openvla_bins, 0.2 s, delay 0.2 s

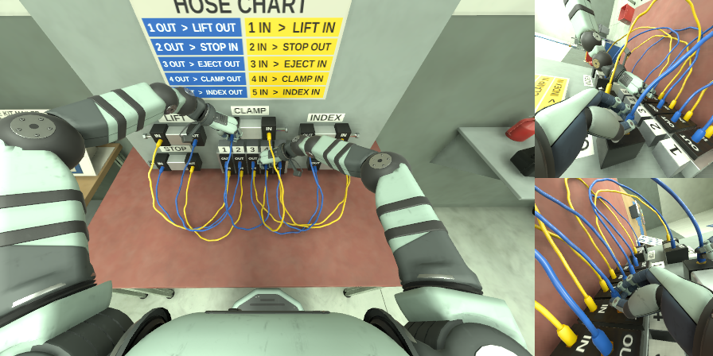R -4 -51 797, -13 27 95, -99 -3 -12, 6, tips 17 30 104, 21 50 106, 6 49 105, -8 36 47. L -125 -139 670, 1 26 97, -100 -4 2, 6, tips 15 -31 104, 21 -49 106, 7 -51 105, -8 -36 47. Base. Head 0 54. Camera 1546, 0 -59 -81

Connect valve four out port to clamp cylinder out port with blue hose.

129 127 128 128 125 125 0 128 128 128 128 128 128 128 128 128 128 128 128 128 127 129 128 129 129 0 128 128 128 128 128 128 128 128 128 128 128 128 128 128 128 128 128
